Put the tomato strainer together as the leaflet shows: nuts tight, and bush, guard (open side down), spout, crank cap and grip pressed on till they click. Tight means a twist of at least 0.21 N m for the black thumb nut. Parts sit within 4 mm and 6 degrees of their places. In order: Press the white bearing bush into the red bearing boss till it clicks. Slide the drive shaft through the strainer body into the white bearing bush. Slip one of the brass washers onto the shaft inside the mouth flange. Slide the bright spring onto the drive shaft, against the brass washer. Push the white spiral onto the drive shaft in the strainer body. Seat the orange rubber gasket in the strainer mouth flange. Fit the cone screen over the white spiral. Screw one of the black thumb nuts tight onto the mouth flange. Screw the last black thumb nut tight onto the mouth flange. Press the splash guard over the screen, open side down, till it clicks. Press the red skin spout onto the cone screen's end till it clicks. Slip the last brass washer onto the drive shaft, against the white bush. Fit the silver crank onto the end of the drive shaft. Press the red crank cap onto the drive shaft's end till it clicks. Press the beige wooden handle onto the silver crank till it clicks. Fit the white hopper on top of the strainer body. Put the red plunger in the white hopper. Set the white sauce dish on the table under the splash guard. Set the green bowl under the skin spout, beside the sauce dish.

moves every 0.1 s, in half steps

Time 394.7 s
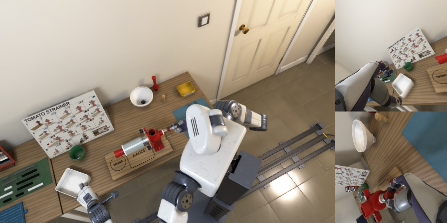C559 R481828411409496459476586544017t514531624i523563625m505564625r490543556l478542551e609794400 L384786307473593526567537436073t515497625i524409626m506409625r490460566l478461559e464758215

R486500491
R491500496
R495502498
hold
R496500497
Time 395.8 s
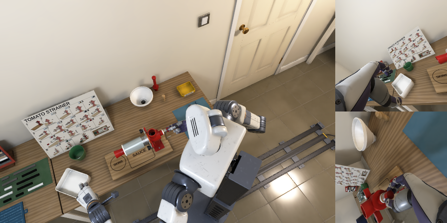C559 R479828411409496459476586544017t515531624i523563625m505563625r490543556l478542551e608796398 L384786307473593526567537436073t515497625i524409626m506409625r490460566l478461559e464758215

hold
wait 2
R496502497t500519493
R493502495
R490502494
R488500495
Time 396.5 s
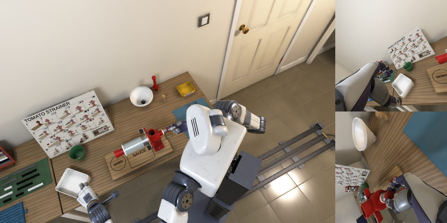C559 R478828410409496460476586545016t515531624i523562624m505563625r490543556l478542551e607797398 L384786307473593526567538436073t515497625i524409626m506409625r490460566l478461559e464758215

R485500492
R484500490
R484500490
hold
hold
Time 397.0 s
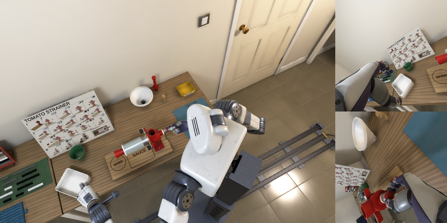C559 R478828410409496460477586545016t515531624i523562624m505563624r490543556l478542551e606797397 L384786307473593526567538436073t515497625i524409626m506409625r490460566l478461559e464758215

R489500492
R492500493t501515496i499495499m500494498
Rt500505499i500498500m500498500
R490500494t500499500i500501500m500501500
Rt500497500i500503500m500503500
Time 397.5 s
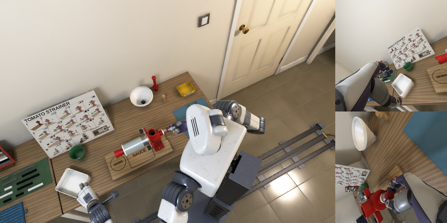C559 R478828410409496459476586544019t515529624i524563625m505564624r490543556l478542551e607797397 L384786307473593526567537436073t515497625i524409626m506409625r490460566l478461559e464758215

Rt500495500i500505500m500505500
Rt500488500i500513500m500513500r500498504l500498504
Ri500513501m501510501l500499503
Rt500494500i500507501r500498507l501498506
Rr500500504
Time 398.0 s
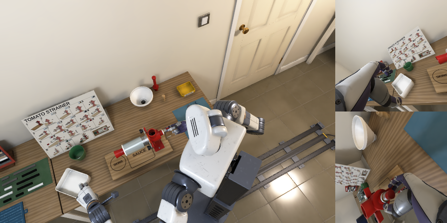C559 R477828410409496459476586544043t515518624i524577626m506576625r490541562l479539556e606798397 L384786307473593526567537436073t515497625i524409626m506409625r490460566l478461559e464758215

Ri500499500r500500504l500500503
R500500500r500500502l500500502
Rr500500502l500500502
R504498503
R518492518504498498500r500499501
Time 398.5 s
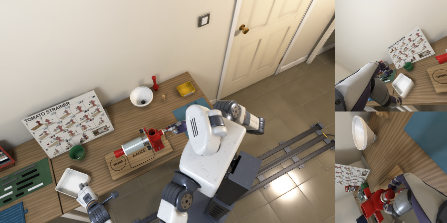C559 R477828410409496459476586544043t515518624i524576625m506576625r490541565l478539559e606798397 L383786307473593526567537436073t515497625i524409626m506409625r490460566l478461559e464758215

R527484535511496494500t500499500m500501500r500499501
R513460556527492486500
R488440573542486476500i500501500
R464430588553482468500
R457440596556480464500
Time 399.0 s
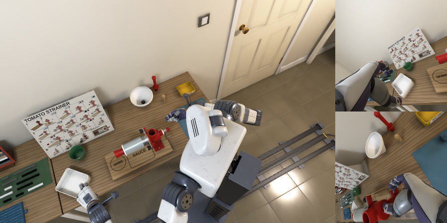C559 R477817426415525453485573567045t515517624i524577625m506577625r490540566l478539559e604796410 L384786306473593526567537436073t515497625i524409626m506409625r490460566l478461559e464758215

R458466607556478464500e423482639
R464494613554476461500m500501500e424464636
R472526620550474458500
R478544624549474455500
R484554621546476454500
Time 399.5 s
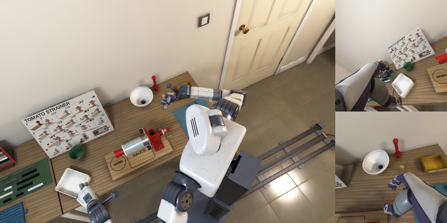C559 R470822455443571459488543590045t515517624i524577625m506578625r490540566l478539559e586789440 L384786307473593526567537436073t515497625i524409626m506409625r490460566l478461559e464758215

R484554616547478451500t500499500i500501500
R484548609547480451500
R483540606548482448500
R481532598546484449500
R478530588545486452500
